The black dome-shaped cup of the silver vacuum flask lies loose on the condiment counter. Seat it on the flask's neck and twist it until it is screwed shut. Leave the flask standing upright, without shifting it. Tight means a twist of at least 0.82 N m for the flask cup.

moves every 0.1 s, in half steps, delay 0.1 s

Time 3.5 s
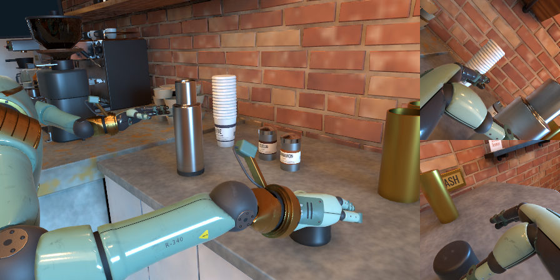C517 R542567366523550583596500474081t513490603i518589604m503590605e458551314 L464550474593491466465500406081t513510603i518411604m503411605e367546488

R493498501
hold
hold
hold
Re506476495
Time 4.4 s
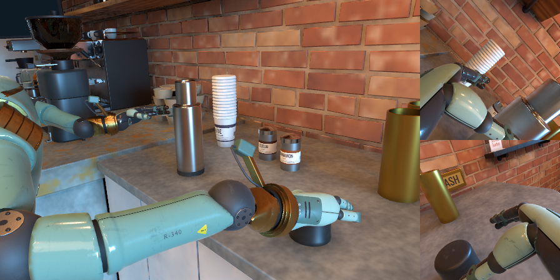C517 R541567366523550583596500474081t513490603i518589604m503590605e458543312 L464550474593491465465500406081t513510603i518411604m503411605e367546488

Re507468499
Re508470500
hold
Re510478502
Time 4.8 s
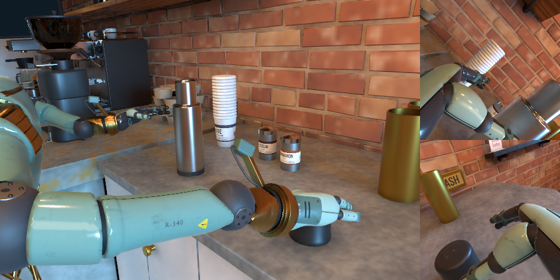C517 R541567366523550583596500474081t513490603i518589604m503590605e459538312 L464550474593491466465500406081t513510603i518411604m503411605e367546488

hold
Re510480505 Le503502500
hold
Re508484506 Le503502500
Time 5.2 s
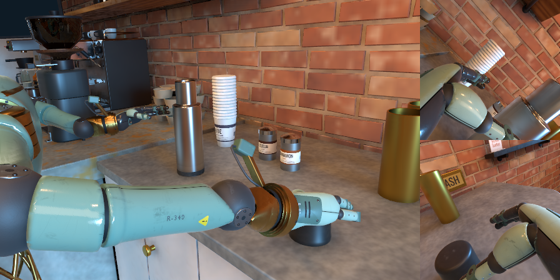C517 R541567366523550583596500474081t513490603i518589604m503590605e460534312 L464550474593491466465500406081t513510603i518411604m503411605e367546488

hold
Re508486506 Le503502500
hold
Re507492507
